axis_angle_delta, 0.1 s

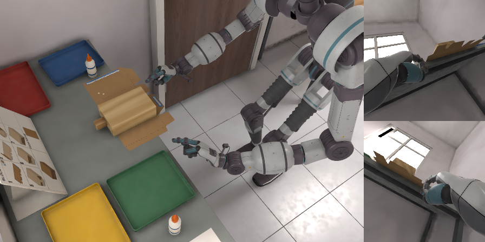R 579 -393 680, 92 19 -34, 33 8 94, 0, tips 45 96 117, 40 136 150, 7 50 80. L 637 28 678, 81 -48 -34, -29 17 -94, 0, tips 45 -99 117, 40 -137 149, 8 -50 80. Base. Camera 1064 711 2030, -31 -50 -81, -87 49 3

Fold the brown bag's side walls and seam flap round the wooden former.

right position: 5.2 2.0 0.0; rotation: 0.59 -0.80 -0.04 0.9; thumb: 0.0 0.0 0.0; index: 0.0 0.0 0.0; middle: 0.0 0.0 0.0
left position: 0.5 -5.4 -0.1; rotation: -0.60 -0.55 0.58 0.9; thumb: 0.0 0.3 0.0; index: 0.0 0.1 0.0; middle: 0.0 0.0 0.0
base: 0.0 0.0 0.0
